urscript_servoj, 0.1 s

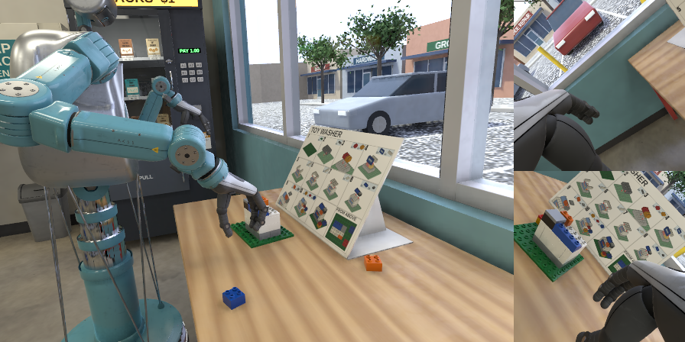R joints -49 51 41 102 82 -41 -29, 282 -558 102, 0 0 -100, 100 7 0, 46, tips 15 16 124, 21 77 125, 4 77 125. L joints 18 -7 -27 137 -19 -115 14, 396 104 242, 0 0 -100, -100 0 0, 96, tips 15 12 123, 21 -106 124, 4 -106 125. Torso joints 318. Base. Camera 24 -1159 385, 44 87 -24, 88 -47 -7
servoj([-0.8531, 0.8863, 0.7180, 1.7717, 1.4326, -0.7157, -0.5033]) # right
rq_move(133) # right
set_thumb([0.015, 0.016, 0.124]) # right
set_index([0.021, 0.077, 0.125]) # right
set_middle([0.004, 0.077, 0.125]) # right
servoj([0.3161, -0.1169, -0.4705, 2.3906, -0.3251, -2.0098, 0.2482]) # left
rq_move(0) # left
set_thumb([0.015, 0.012, 0.123]) # left
set_index([0.021, -0.106, 0.124]) # left
set_middle([0.004, -0.106, 0.125]) # left
set_torso([0.318])
set_base([0.000, 0.000, 0.0000])

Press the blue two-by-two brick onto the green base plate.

servoj([-0.8166, 0.8574, 0.7316, 1.5849, 1.6169, -0.7630, -0.8166]) # right
rq_move(131) # right
set_index([0.021, 0.078, 0.125]) # right
set_middle([0.004, 0.078, 0.125]) # right
servoj([0.3174, -0.1175, -0.4717, 2.3911, -0.3265, -2.0109, 0.2480]) # left
set_base([0.000, 0.000, 0.0001])
